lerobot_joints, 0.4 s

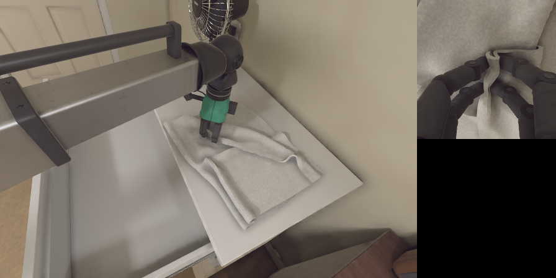R joints 71 193 198 0 -90 -31, 334 -824 186, 0 0 -100, 76 -65 0, 5, tips 19 -2 147, 18 19 147, -18 12 149, -18 -9 148. Torso joints 792. Camera 13 -608 602, 55 -37 -75, -43 -89 12
{"j1.pos": 71.0, "j2.pos": 193.2, "j3.pos": 197.6, "j4.pos": 0.1, "j5.pos": -89.9, "j6.pos": -30.7, "grip.pos": 4, "thumb_x.pos": 18.6, "thumb_y.pos": -1.9, "thumb_z.pos": 147.5, "index_x.pos": 18.4, "index_y.pos": 19.4, "index_z.pos": 146.9, "middle_x.pos": -18.4, "middle_y.pos": 11.7, "middle_z.pos": 148.8, "ring_x.pos": -18.4, "ring_y.pos": -8.7, "ring_z.pos": 148.3, "t1.pos": 792.1}

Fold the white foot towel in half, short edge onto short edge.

{"j1.pos": 71.0, "j2.pos": 193.5, "j3.pos": 197.9, "j4.pos": -0.1, "j5.pos": -90.0, "j6.pos": -30.7, "grip.pos": 0, "thumb_x.pos": 18.6, "thumb_y.pos": 9.4, "thumb_z.pos": 141.4, "index_x.pos": 18.4, "index_y.pos": 2.3, "index_z.pos": 140.9, "middle_x.pos": -18.4, "middle_y.pos": -9.5, "middle_z.pos": 138.8, "ring_x.pos": -18.4, "ring_y.pos": 7.5, "ring_z.pos": 139.4, "t1.pos": 830.6}
